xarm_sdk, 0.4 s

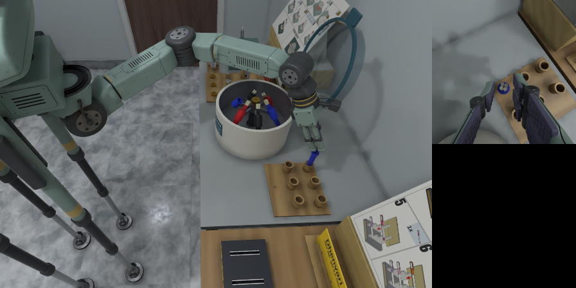R 854 -287 153, 32 -38 -87, -76 -65 1, 28. Base. Camera 373 -624 732, 25 59 -77, 92 -38 1
arm.set_servo_cartesian([854.0, -286.7, 152.7, 179.6, -29.9, -49.5])
arm.set_gripper_position(196)
base.move(0.0, 0.0, 0.0)

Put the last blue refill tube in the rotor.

arm.set_servo_cartesian([854.0, -285.3, 136.5, 180.1, -30.3, -49.6])
arm.set_gripper_position(54)
